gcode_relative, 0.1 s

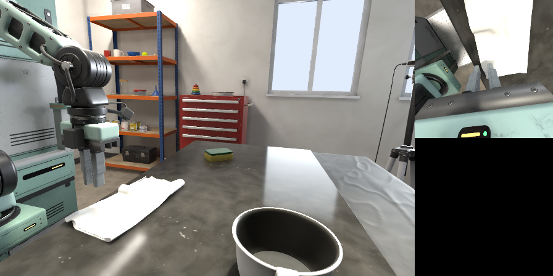R 496 -64 66, 0 0 -100, 99 -14 0, 18. Camera 840 -418 253, -26 94 -21, 96 27 2

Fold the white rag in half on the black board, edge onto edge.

G91 G1 X0.7 Y21.0 Z0.5 A0.0 B0.0 C0.0 S19.2
